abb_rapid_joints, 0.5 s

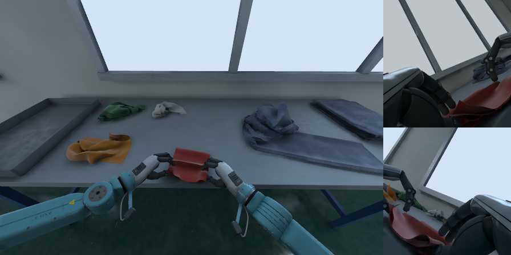R joints 8 34 -33 130 1 -23 40, 457 -54 30, 48 57 -67, 68 24 69, 15, tips 15 32 124, 21 62 125, 4 62 125. L joints 43 58 -68 123 -48 -17 113, 478 83 30, 40 -62 -68, -63 36 -69, 15, tips 15 -32 124, 21 -62 125, 4 -62 125. Torso joints 204. Base. Head 0 40. Camera 199 0 466, 77 0 -64, 0 -100 0
T_ROB_R: MoveAbsJ [8.4,34.0,-33.3,129.8,1.1,-22.7,40.0], vmax, fine, tool0;
T_ROB_R: g_MoveTo 15.0;
T_ROB_R: Set_thumb [15.2,32.0,124.0];
T_ROB_R: Set_index [21.1,62.0,125.0];
T_ROB_R: Set_middle [4.4,62.0,125.0];
T_ROB_L: MoveAbsJ [43.4,58.3,-68.2,123.4,-47.5,-16.9,113.1], vmax, fine, tool0;
T_ROB_L: g_MoveTo 15.0;
T_ROB_L: Set_thumb [15.0,-32.0,124.3];
T_ROB_L: Set_index [21.1,-61.9,125.0];
T_ROB_L: Set_middle [4.4,-62.0,125.0];
Set_torso [203.6];
Set_base [0.0,0.0,0.0];
Set_head [0.0,40.0];

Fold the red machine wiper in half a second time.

T_ROB_R: MoveAbsJ [19.6,51.5,-37.4,133.4,17.8,-23.4,44.0], vmax, fine, tool0;
T_ROB_R: g_MoveTo 31.2;
T_ROB_R: Set_thumb [15.0,22.8,124.1];
T_ROB_R: Set_index [21.1,70.8,125.3];
T_ROB_R: Set_middle [4.4,71.3,125.2];
T_ROB_L: MoveAbsJ [57.2,68.0,-77.3,127.0,-34.3,-10.8,109.9], vmax, fine, tool0;
T_ROB_L: g_MoveTo 29.0;
T_ROB_L: Set_thumb [14.9,-23.4,124.4];
T_ROB_L: Set_index [21.2,-69.8,125.0];
T_ROB_L: Set_middle [4.4,-69.9,125.1];
Set_base [0.1,0.0,0.0];
